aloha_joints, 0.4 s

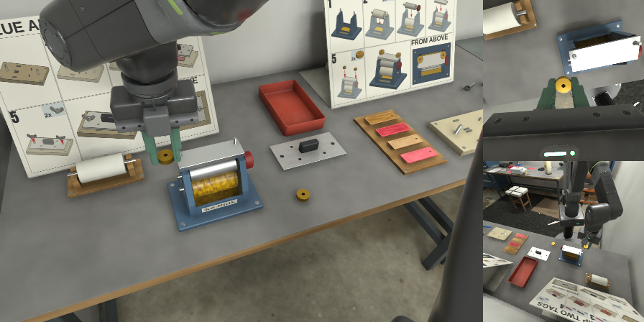R joints -10 33 85 0 61 -142, 562 26 159, 1 0 -100, -48 -88 -1, 24. Torso joints 482. Base. Camera 210 187 535, 50 -47 -72, -66 -75 2
[-0.171, 0.582, 1.477, 0.008, 1.069, -2.472, 0.22, 0.482, 0.000, 0.000, 0.000]

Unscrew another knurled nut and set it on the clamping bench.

[-0.244, 0.560, 1.526, 0.012, 1.047, -2.113, 0.00, 0.482, 0.000, 0.000, 0.000]
